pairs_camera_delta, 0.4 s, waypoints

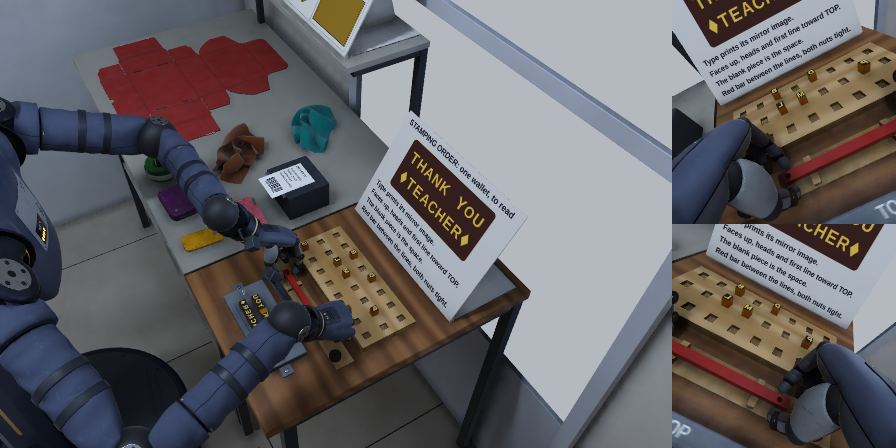R -21 213 1218, -13 51 85, 86 -37 35, 10, tips 15 29 124, 15 65 126, 7 44 74, -10 41 66, -21 39 60. L -105 105 1317, 12 82 57, -86 37 -35, 11, tips 15 -28 124, 15 -65 125, 6 -44 74, -10 -40 66, -22 -39 59. Camera 1061, 0 -68 -73

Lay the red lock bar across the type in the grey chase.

R: position x=+0 y=+0 z=-1 rotation rx=+0.0 ry=+0.4 rz=+0.4 grip=-8 thumb thumb_x=+0 thumb_y=+5 thumb_z=+0 index index_x=+1 index_y=-8 index_z=+0 middle middle_x=+0 middle_y=+0 middle_z=+0 ring ring_x=+0 ring_y=+0 ring_z=-1 little little_x=+0 little_y=+0 little_z=+0 | L: position x=+0 y=+0 z=+0 grip=-8 thumb thumb_x=+0 thumb_y=-7 thumb_z=+0 index index_x=+0 index_y=+5 index_z=+0 middle middle_x=+0 middle_y=+0 middle_z=+0 ring ring_x=+0 ring_y=+0 ring_z=-1 little little_x=+0 little_y=+0 little_z=+0
